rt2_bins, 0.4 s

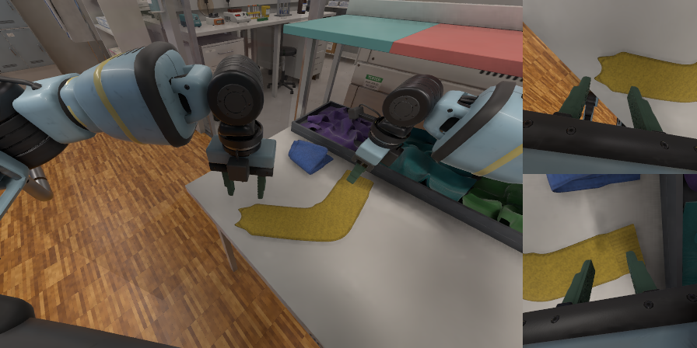R 604 -187 856, 13 6 -99, 79 -61 7, 45. L 468 82 898, 0 1 -100, 2 -100 -1, 52. Base. Head 9 46. Camera 225 12 1206, 69 10 -72, 15 -99 0

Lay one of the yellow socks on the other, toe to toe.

0 133 124 117 121 145 131 151 121 110 98 127 128 127 147 128 128 128 128 128
